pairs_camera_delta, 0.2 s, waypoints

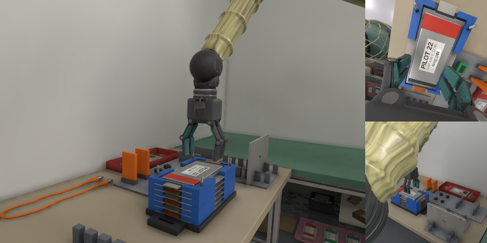R 56 85 675, -2 99 13, -85 -9 51, 80. Base. Camera 1130, 3 -99 -13

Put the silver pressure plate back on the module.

position x=+32 y=-19 z=+29 rotation rx=+0.0 ry=+0.5 rz=+0.1 grip=-9 | base forward=+0 left=+0 turn_left=+0.0
